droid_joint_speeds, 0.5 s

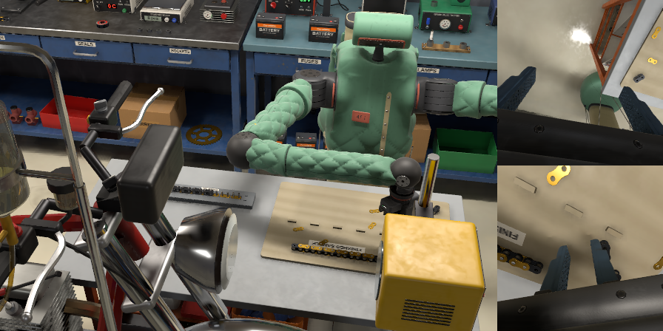R joints 97 23 -84 99 -83 98 41, 738 50 71, 0 -1 -100, -58 81 0, 28. L joints 116 65 -83 106 110 -116 46, 647 427 278, 0 0 -100, 0 -100 0, 110. Torso joints 479. Base. Camera 2142 -201 1342, -79 -11 -60, -12 99 -1

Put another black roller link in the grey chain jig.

[-0.04, -0.15, -0.04, -0.13, -0.05, -0.05, 0.14, 0.74, 0.00, 0.00, 0.00, 0.00, 0.00, 0.00, 0.01, 0.00, 0.000, 0.000, 0.000, 0.000]
